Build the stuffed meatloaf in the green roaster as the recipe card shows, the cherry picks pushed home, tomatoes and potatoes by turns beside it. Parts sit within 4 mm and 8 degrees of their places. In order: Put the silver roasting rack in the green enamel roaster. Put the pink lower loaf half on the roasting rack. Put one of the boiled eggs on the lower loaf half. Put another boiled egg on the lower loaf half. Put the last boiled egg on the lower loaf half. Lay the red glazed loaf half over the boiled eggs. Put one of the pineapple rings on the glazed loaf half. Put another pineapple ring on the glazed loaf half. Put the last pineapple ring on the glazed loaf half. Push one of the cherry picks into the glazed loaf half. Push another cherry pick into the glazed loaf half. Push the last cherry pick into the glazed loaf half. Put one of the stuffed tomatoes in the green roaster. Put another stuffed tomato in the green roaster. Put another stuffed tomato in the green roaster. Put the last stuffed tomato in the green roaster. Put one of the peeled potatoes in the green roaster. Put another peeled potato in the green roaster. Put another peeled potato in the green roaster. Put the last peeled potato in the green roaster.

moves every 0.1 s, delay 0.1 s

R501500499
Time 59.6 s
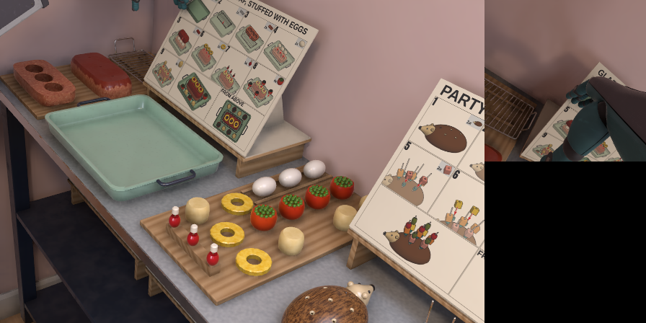C531 R463619618500600500584500554093t515490622i521603619m504605623r487605619l472601598e428577580

R499500502
R495500507500499500500
R490501513500498500500
R485501519500498500500
R481502525500498500500
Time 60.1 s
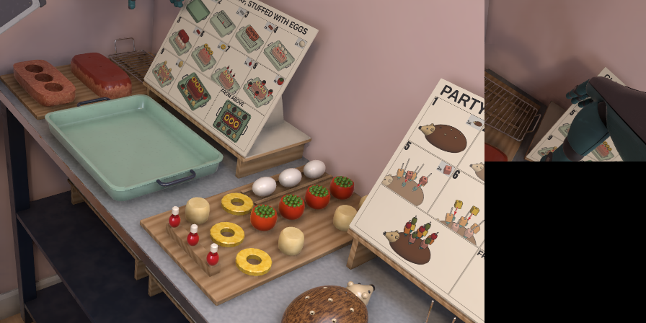C531 R460619621500600500583500555093t515490622i521603619m504605623r487605619l472601598e426577582

R477503530500497500500
R477509534501496501500
R479517535501495501500
R486527532
R495536527
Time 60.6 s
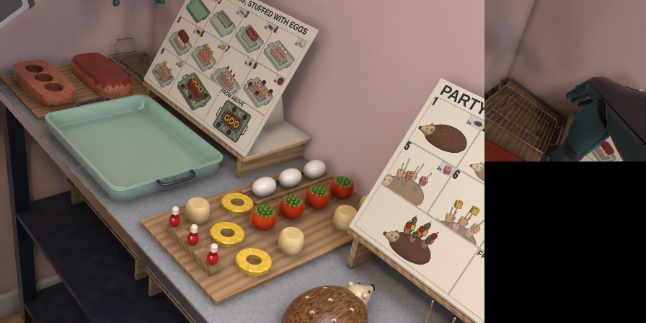C531 R447624639500600500579500561093t515490622i521603619m504605623r487605619l472601598e418580596

R504542521500499500500
R510544515
R512543512501500500500
R511540510
R510535509
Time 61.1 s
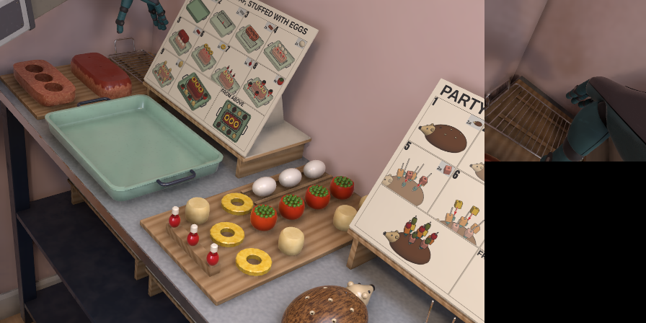C531 R449647649500600500579500561093t515490622i521603619m504605623r487605619l472602598e419598606

R509530507
R507524506
R505520505
R504515504
R504510502
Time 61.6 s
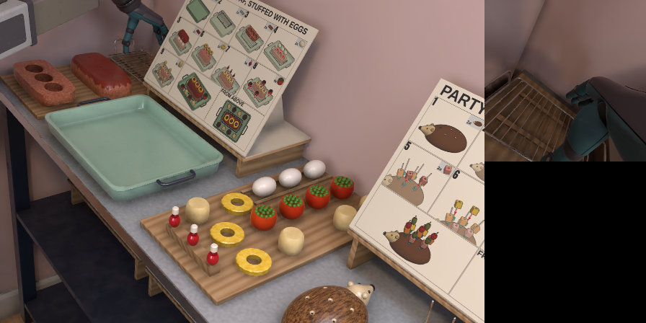C531 R452660653500600500579500561093t515490622i521603619m504605623r487605619l472601598e422611610

R503505501
hold
R501500500
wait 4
R501499499
hold
hold
R502500499
Rt500498500i500502499
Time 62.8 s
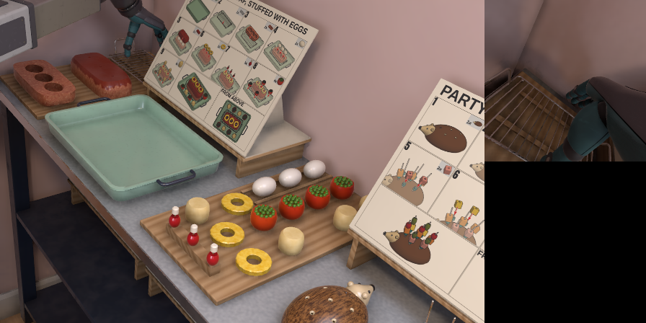C531 R453663653500600500579500561093t515490622i521603619m504605623r487605619l472601598e423614610

Rt500491498i500510495m500506497r500503499l500501500
Rt499483493i500522486m500511493r500507496l499506496
Rt500479487i500522483m500518488r500519488l498513490
Rt500482485i500515485m500517486r500520485l497518483
Rt500490491i500507492m500511491r500515487l498516483
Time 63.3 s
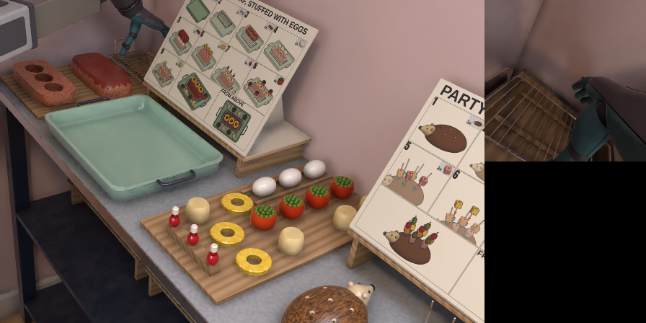C531 R453663653500600500579500561093t515471613i521626604m504620613r487619612l470611591e423614610

Rt500495495m500509492r500506494
Rt500498497r500505495
Rt500499498i500499500m500501499r500501499l500500501
R500503500t500503501i500496504m500495505r500495504l501496505
R500509500t500504503i500495505m500495505r500495505
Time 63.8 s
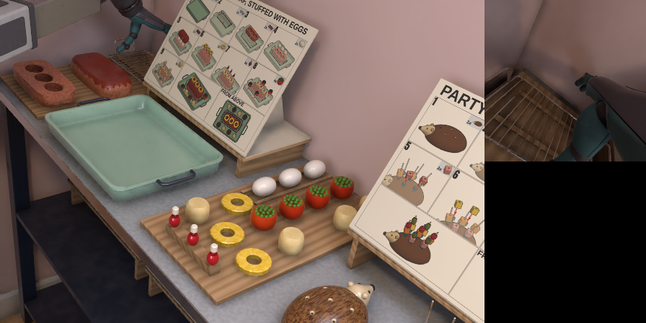C531 R453663653500600500579500561093t515463605i521630599m504631604r487630601l469623578e423614610

R501514500t500505503i500496504m500495504r500495504l501497504
R501518501t500505503i500495504m500496503r500497503
R500518501t500505503i500496503l501498502
R500516501t500506504i500496502m500497501r500499501l501498502
R500514500t500501501i500499501m500499501
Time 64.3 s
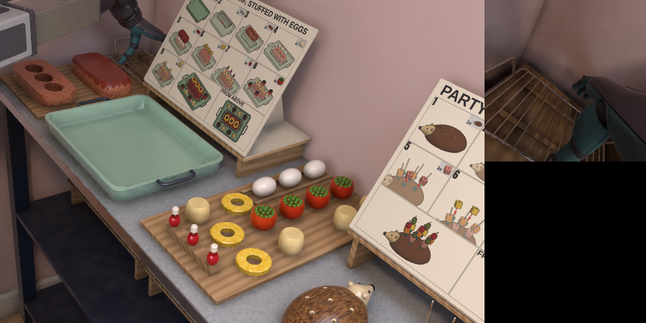C531 R453671654500600500579500561093t515471610i521622606m504623610r487624608l470618584e423620611

R500512500t500505503i500498501m500498501
R500508500t500499499i500501500m500501500
R501506499
R501503499i500501500
hold
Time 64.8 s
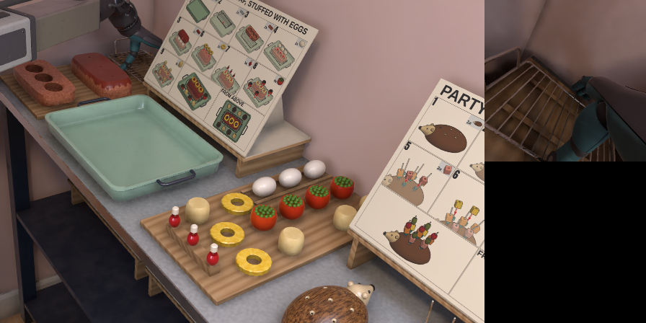C531 R452676654500600500579500561093t515472611i521622607m504623611r487624608l470617585e422625611

hold
Rt500500503i500497502m500498502r500497502l500501500
Rt500505505i500494505m500494505r500494505l501498503
Rt500509505i500491506m500491506r500491506l501495506
Rt500511506i500490507m500490507r500490507l501492508
Ri500494503m500495503r500494504l501491508
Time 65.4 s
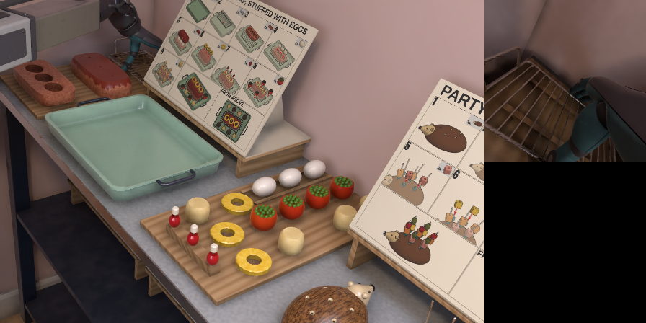C531 R452676654500600500579500561093t515476615i521616612m504618615r488618612l471615588e422626611

Rt501499502i500499501m500500499l500495504
Rt500500499i500496501m500498499r500497501l500496503
Rt500509502i500491503m500495501r500496502
Rt500516505i500489503m500494502
Ri500491503
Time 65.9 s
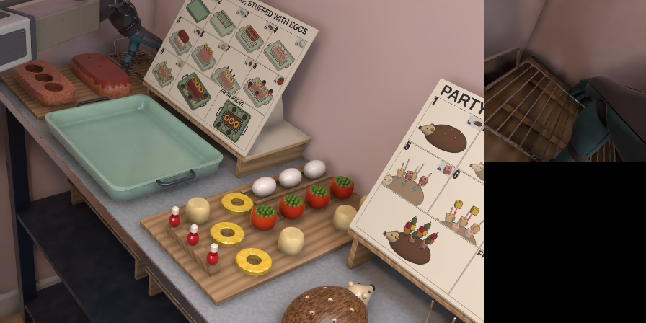C531 R452676654500600500579500561093t515480617i521611614m504612618r488612616l472605596e422625611

Rt500518506i500487505m500492503r500496502l500497502
Rt499520505l500496503
Rt499521504i500486505m500491503r500495502
Rm500491503l500498501
R500497500
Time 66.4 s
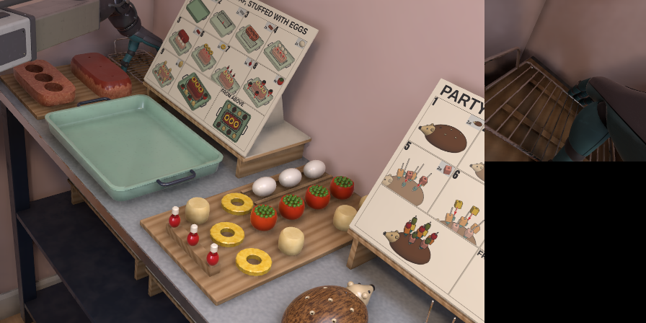C531 R452676654501600501579499561093t515481618i521610615m504611619r487611617l472601599e422625611

R500493500
R500487500
R501482499
R501477499t501514502i500493503m500492503r500498501l500498501
R500473499t501486497i500510497m500506499r500502499l500505497
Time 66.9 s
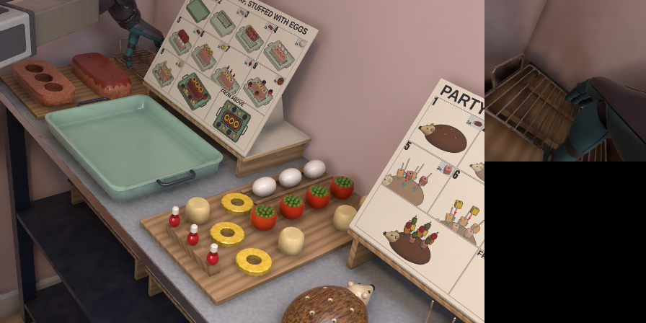C531 R452670654500600500579500561085t514500622i521597620m504603622r488607618l472601599e422621611

R495469497t501484498l500505497
R488470492
R480477485t500496499i500503499
R473487480
R470494477
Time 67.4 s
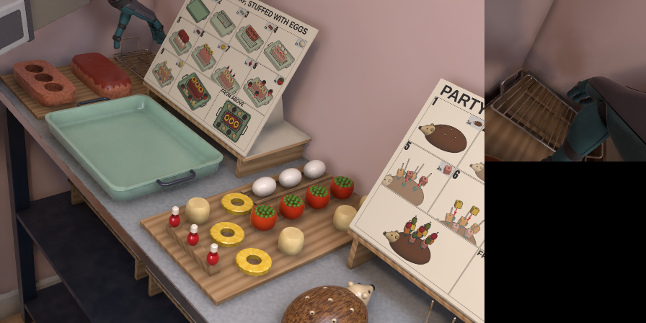C531 R445656649500600501579499561093t515486620i521607617m504609621r488609617l471605596e417609607

R469497476
R470498473
R473498470
R480498466
R489498464
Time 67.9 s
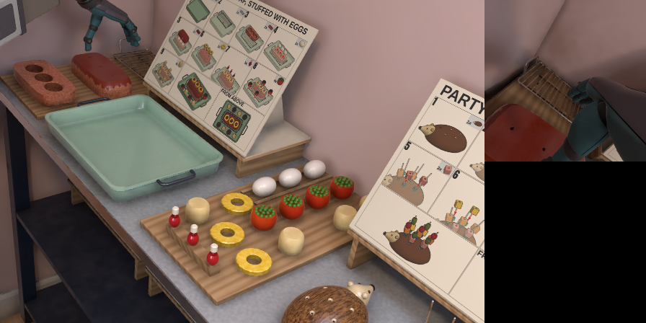C531 R430655635501600501579499561093t515486620i521607617m504609621r488609617l471605596e403608592

R497498466
R502499469
R505500474
R506501479
R506501485
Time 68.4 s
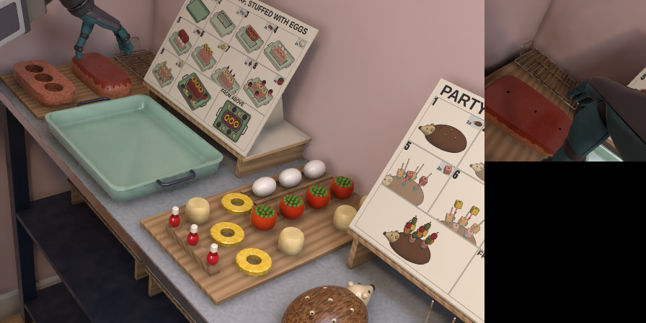C531 R429654618500600501579499561093t515486620i521607617m504609621r488609617l471605596e400607576

R504501491
R502500495
R502500498
hold
hold
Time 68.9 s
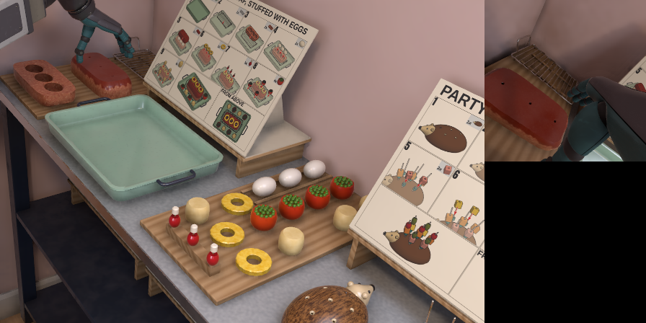C531 R431654615500600500579500561093t515486620i521607617m504609621r488609617l471605596e401607572

R504500505t500498499i500502499m500502499r500502499l500502498
R508501511t499495497i500506496m500506496r500506496l500505496
R513502519t502491496i500509494m500509494r500509494l500508493
R518502525t500492496i500508495
R522502532499501501500m500504497r500504497
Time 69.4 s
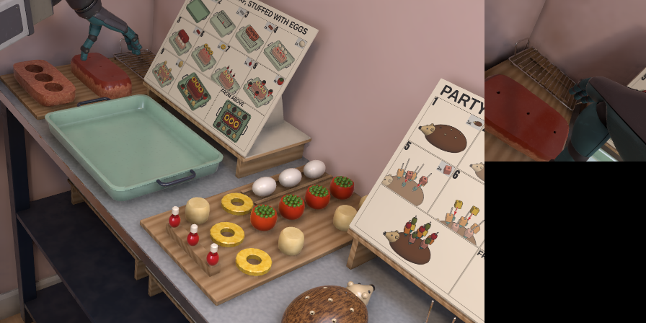C531 R433655619500600500579500561093t515481617i521613613m504615617r487615613l471610592e404608577

R525503537r500502499l500502499
R527504538
R526504537
R524504534
R522505532
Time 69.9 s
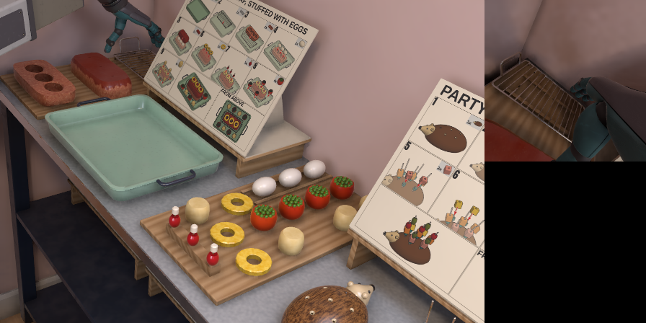C531 R446657641499600498580502561093t515477615i521618610m504619614r487620611l471614588e416608597

R520508528500501501500
R517511524
R513516518
R510520513
R505522507
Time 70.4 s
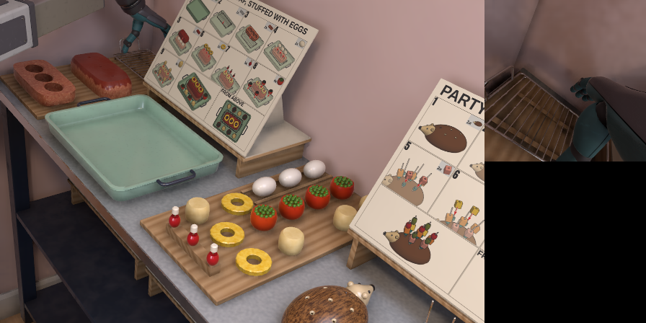C531 R454662654498600498580503560093t515477615i521618610m504619614r487620611l471614588e424612612

R502521503
R501519501
R502515500
R501513499
R500511499
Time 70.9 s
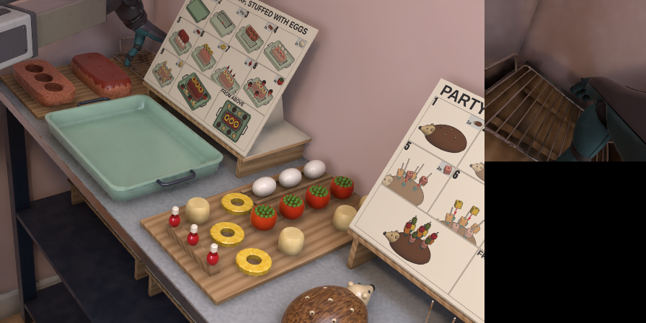C531 R455673656498600498580503560093t515477615i521618610m504619614r487620611l471614588e426622614

R500508500
R501506500
hold
hold
hold
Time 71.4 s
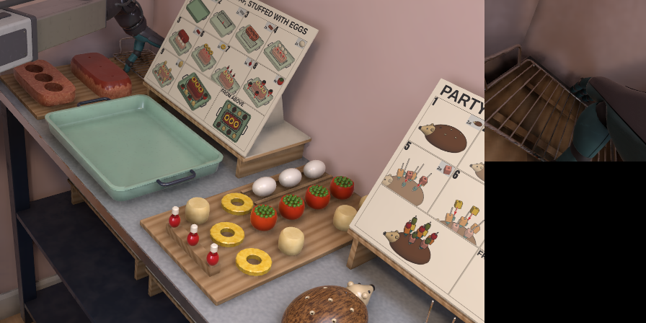C531 R455677656498600498580502560093t515477615i521618610m504619614r487620611l471614588e425625614

Rt500504501i500495503m500497502r500496503l500496503
Rt500505503i500494504m500493505r500492505l500493506
Rt500505503i500494504m500490507r500494504l500491507
Ri500500499m500495503r500494503l500496503
Rt500504501i500496502m500499500r500499501l500496503
Rt500519505i500489504m500495500r500497501
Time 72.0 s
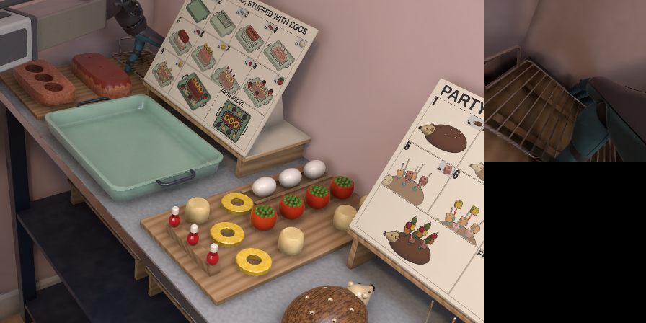C531 R455677656498600499580502560093t515480617i521614613m504613619r487613615l471606595e425625614

Rt501535506i499482506m500490501r500494502
Rt502540506i499479506m500488502r500493503
Rt502541504i499477506m500487503r500495502
Rl500499501
Rt502540504r501494503
Rt501540504m501486503r501494502
hold
Rr500493503
R501500500t500540504r500495502
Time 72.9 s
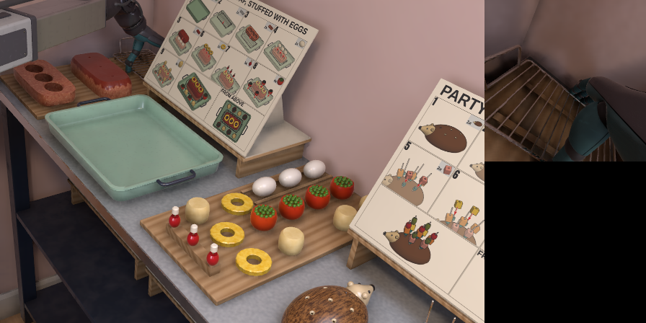C531 R455677656498600499580502560093t516483618i521612614m504612619r487613615l471603598e425625614

R501499500
R501498500i500477506r501494502
R501496500
R501495500
R500494500i500478506m500487503r500496502
R500494499
R500493499
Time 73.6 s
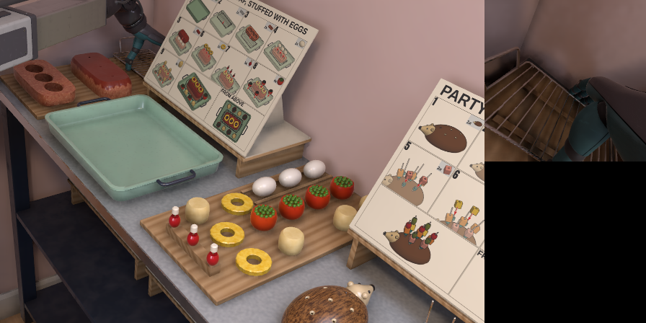C531 R455675656498600498580503560093t516483618i521612614m504612619r488613615l471603598e425624615

R501492500t499539504r500493503
R501494500
R501497499
hold
hold
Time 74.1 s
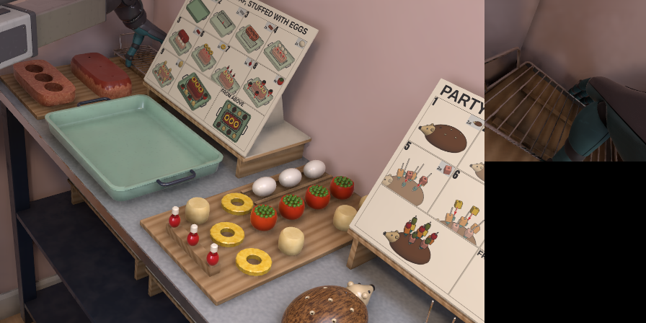C531 R455672656498600498580502560093t516483619i522612614m504612619r487613615l471603598e425621615

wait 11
Rt498539504m501486503r501492503
hold
hold
Rt498536504i499479506m500487502r500493503
Rt498534504i499480506m500488502
R500496500t498533504
R500492500t498531504i500481505m501489502
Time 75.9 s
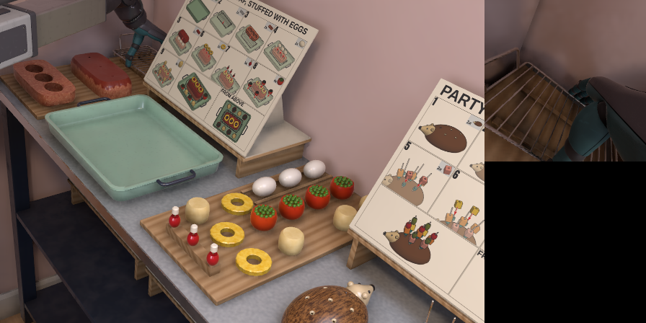C531 R455672656498600498580503560093t515483619i521612614m504612619r487613615l471603598e425621615

R499488499t498530504r501493503
R498485498t498529504i500482505
R497482497t498537504i500479506m500487503r501492503
R495480495t499539504i499478506r500491503
R490480491
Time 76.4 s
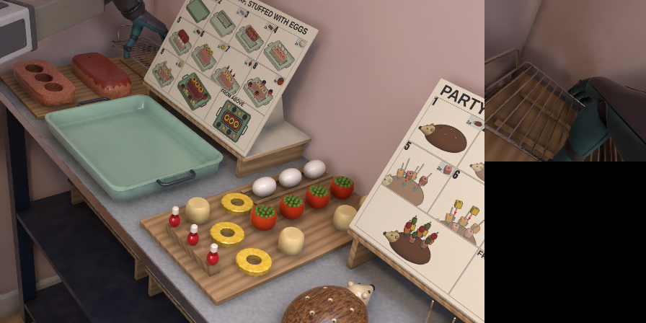C531 R453665655498600498580502560093t515482619i522611615m504612619r488613616l471603598e424616614

R484482487501499500500r500492503
R478488483r501493503
R475494479
R472497478501500501500
R470499478501499501500t499537504r500492503
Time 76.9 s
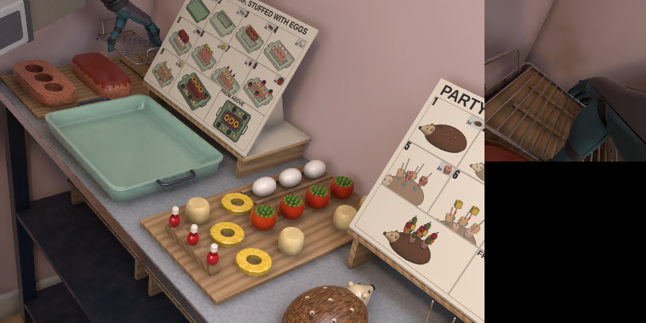C531 R443659647498600500580502561093t515483619i521611615m504612619r488613616l471603598e416610605

R470500476
R473500474500499500500
R479499471
R485498470501499501500
R493499470
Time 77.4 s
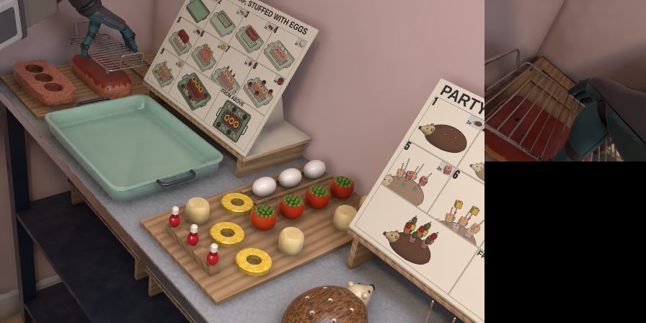C531 R429659632498600501579501562093t515483619i521611615m504612619r487612616l471603598e403611590

R500500472
R504500475
R506500478
R506500482
R505500485
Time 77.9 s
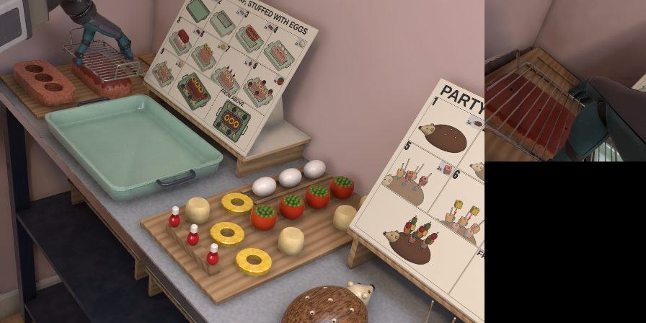C531 R430659619497600502578501562093t515483619i521611615m504612619r487612616l471603598e402611576

R505500489
R504499492
R502499496499500500500
hold
hold
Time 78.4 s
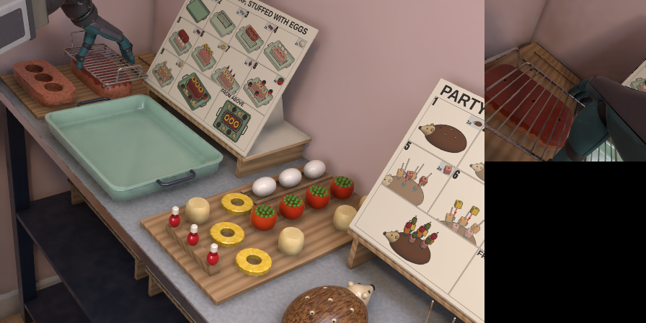C531 R431659615497600501578501562093t515483619i521611615m504612619r487612616l471603598e403611571

hold
B499494500
B497483500
Rt500536504i500479506 B495471500
B493460500
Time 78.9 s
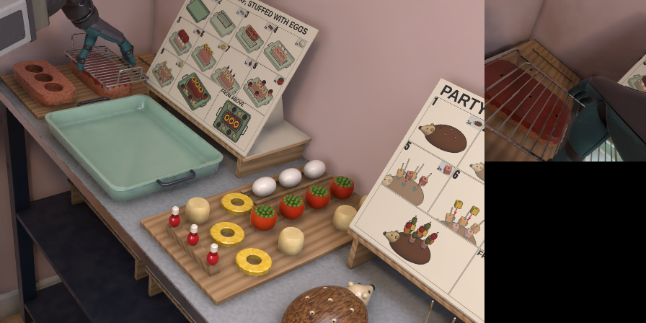C531 R433659611498600501578501562093t515483619i521611615m504612619r487612616l471603598e404611568

B492451499
Rt498534504i500480506m500488502 B491444499
R501500500t498531504i500481505m500489502 B490438500
Rt498529504i500482505m501490502 B489435500
Rt497527504i500483505r500493503 B489436499
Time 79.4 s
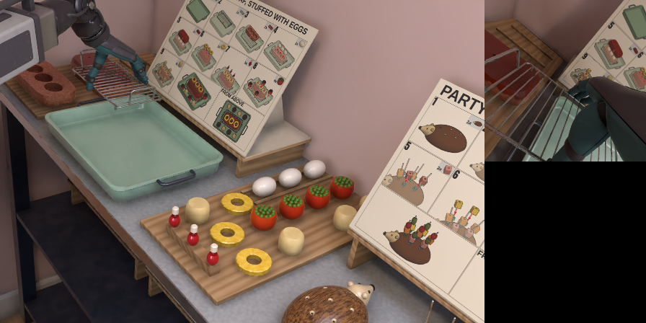C531 R445659584498600501578501562093t516483619i521611615m504612619r487612616l471603598e415611543

Rt497526504 B489439499
Rm500491502 B490444500
Rt497530504i500482505m500489502r501492503 B492451500
Rt498534504i500480505r501491503 B494460500
Rt499535504m501488502 B495471500
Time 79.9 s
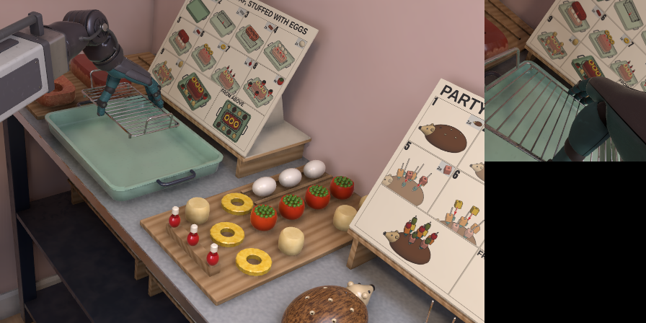C531 R457658556497600501579501562093t515482618i522611615m504612619r488612616l471603598e427611514

Rt499536504r500492503 B497484500
Rt499538504i499479506
Rm500488502
hold
hold
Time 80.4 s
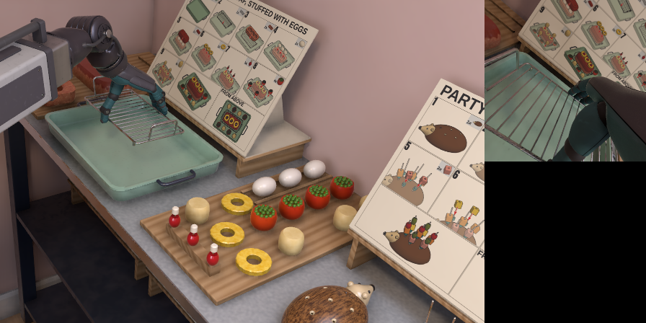C531 R459659551498600501579501562093t515482618i521611615m504612619r487612616l471603598e430611507

hold
R501504499t499536504
R501508499
R502512499501500500500
R502515499t498533504i500480505m501488502
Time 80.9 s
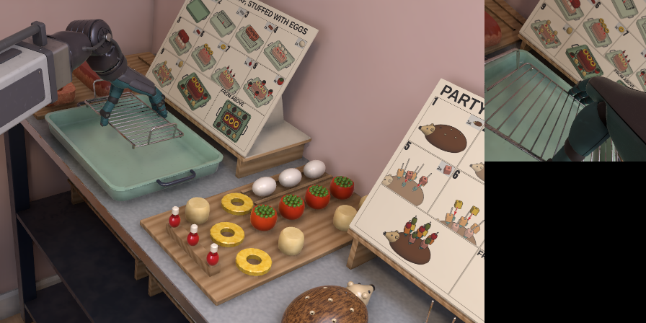C531 R459661550498600501579501562093t516483619i521611615m504612619r487612616l471603598e430612507

R501518499502500500500t498530504i500481505m501489502
R501520498t498528504i500483505m501490502r501492503
R501518498t498527504m500490502
R501516499501500501500
R501514499t498526504r500493503
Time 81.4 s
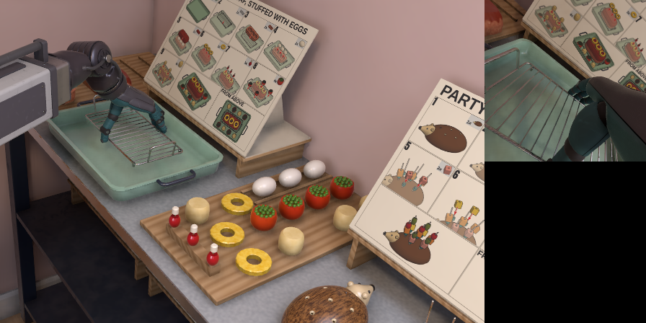C531 R459671550497600503579500562093t515482619i521611615m504612619r488612616l471603598e430620505

R501513499
R501510499t498534504i500480505m501488502r500492503
R501508500t499536504r500491503
R501506500t499537504i500479505
R501504500t499538504m500488502
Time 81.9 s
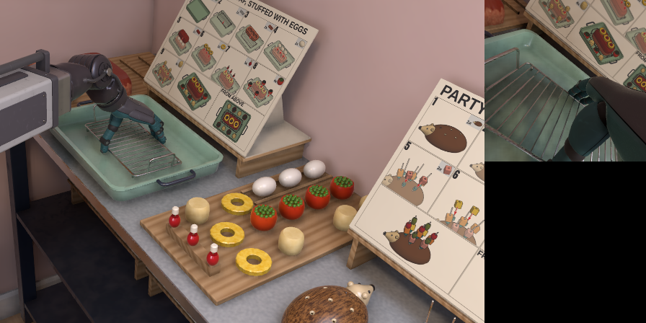C531 R459677550497600504579500562093t515482618i522611615m504611619r487612616l471603598e430626505

R501502499t499539504i500479506r501492503
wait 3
R501500500t499520505i500489504m500494502r500496502
Rt500499500i500499500m500499500r500499500
Ri500500499m500500499r500500499l500501500
Rt498500499i500500499m500501499r500501499l500501499
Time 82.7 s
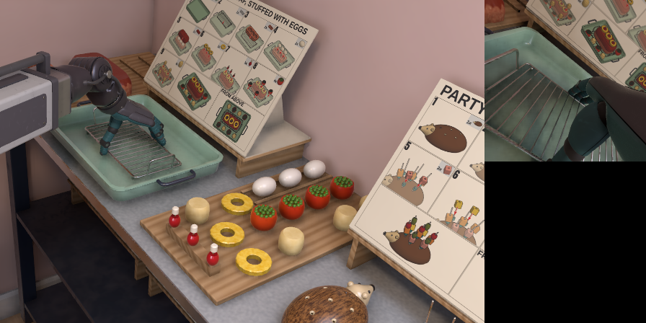C531 R459678550497600504579500562093t516481618i522612614m504613619r488613615l471603598e430627505

Rt500500499i500501499l500502499
Rt502499499m500501499r500501499
Rt500496498i500505497m500505496r500505497l500504497
Rt499491496i500507495m500508494r500508495l500509492
Rt499493495r500507495l499512490
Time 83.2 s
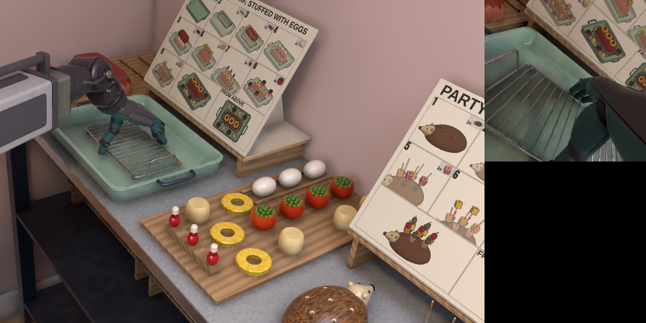C531 R459678550497600504578500562093t516477616i522616611m504617615r488617612l471607595e430627505

hold
Rt500500499l500504496
hold
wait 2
R501493500
R501486500499500499500
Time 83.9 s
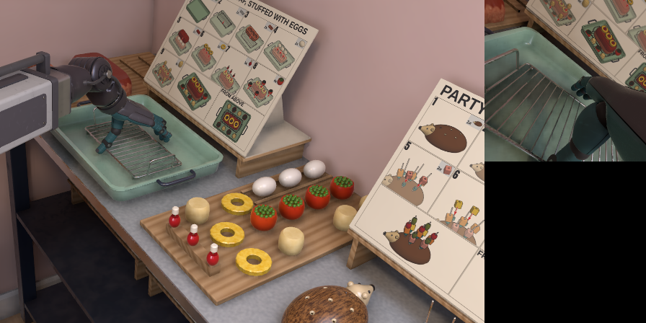C531 R459678550497600504579500562093t515472613i522620608m504622612r487622608l471617586e430627505

R501478500
R500471501498500499500
R497463504498500499500
R492460509498500498500
R482468518498500499500
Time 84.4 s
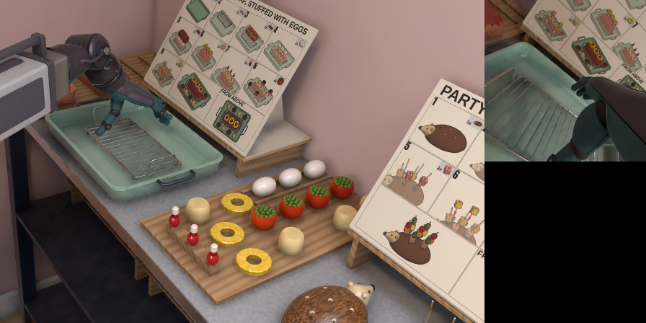C531 R458665551499600502579500562093t515472613i522620608m504622612r487622608l471617586e429616507

R473480526
R468491532
R466497534
R465499535
R465499535
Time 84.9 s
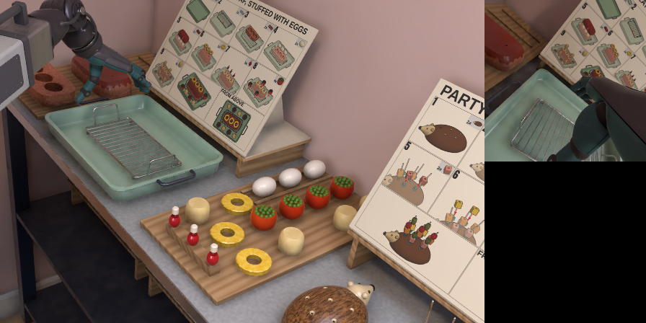C531 R443655564500600500579500562093t515472613i522620608m504622612r487623608l471617586e417608520

R466499536
R467499536
R466500535
R465501534
R465501534
